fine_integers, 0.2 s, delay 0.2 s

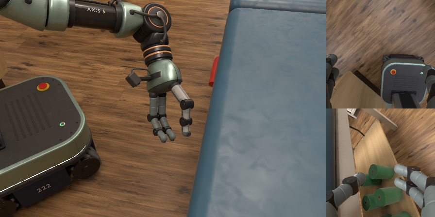R 315 -599 579, -24 -77 -59, -31 64 -70, 45, tips 0 -33 146, 12 29 147, -12 29 147. L 433 237 720, 0 0 -100, 0 -100 0, 126, tips 0 75 145, 12 -74 147, -12 -74 147. Camera 93 -958 1078, 34 61 -71, 85 -52 -4
31476,-59920,57855,2618,-25151,11737,4455,0,-3263,14564,1151,2903,14667,-1152,2902,14667,43260,23738,72015,-31395,-5,4,12610,0,7515,14544,1152,-7410,14652,-1152,-7410,14652

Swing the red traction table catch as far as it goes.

38682,-53650,58302,4144,-25508,15370,2573,0,-1860,14264,1152,1925,14464,-1151,1924,14464,43263,23743,72004,-31405,-6,-10,12610,0,7515,14544,1152,-7410,14652,-1151,-7410,14652
